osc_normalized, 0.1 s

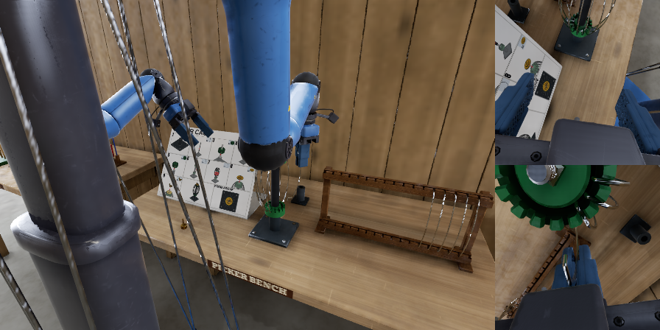R 430 -219 985, 0 0 -100, 74 67 0, 6. L 354 83 1056, 6 -67 -74, -100 -9 0, 94. Base. Camera -331 -381 1309, 84 38 -40, 40 -92 -3

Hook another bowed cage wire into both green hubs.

[-0.029, 0.029, -0.003, 0.000, 0.000, 0.000, 1.00, 0.000, 0.000, 0.000, 0.000, 0.000, 0.000, -1.00, 0.000, 0.000, 0.000]
